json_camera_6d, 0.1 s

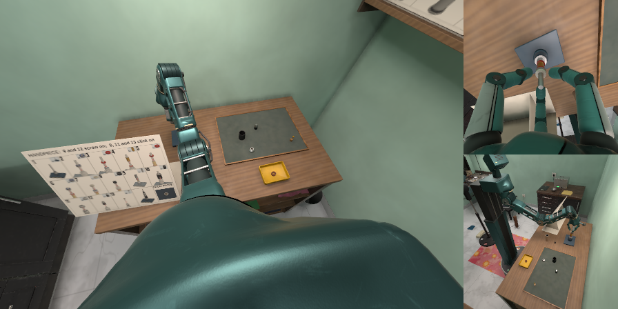R -253 -173 712, 0 51 86, 78 53 -32, 33, tips 0 -25 152, 21 12 152, -22 12 153. Base. Camera 1493, 0 -52 -86
{"arm": {"position": [-0.253, -0.173, 0.712], "rotation": [0.622, -0.672, 0.401, 0.783, 0.534, -0.319], "gripper": 0.033, "thumb": [0.000, -0.025, 0.152], "index": [0.021, 0.012, 0.152], "middle": [-0.022, 0.012, 0.153]}, "base": [0.000, 0.000, 0.000]}

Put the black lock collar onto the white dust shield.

{"arm": {"position": [-0.251, -0.193, 0.678], "rotation": [0.629, -0.667, 0.399, 0.777, 0.540, -0.324], "gripper": 0.032, "thumb": [0.000, -0.024, 0.152], "index": [0.020, 0.012, 0.153], "middle": [-0.021, 0.011, 0.153]}, "base": [0.000, 0.000, 0.000]}
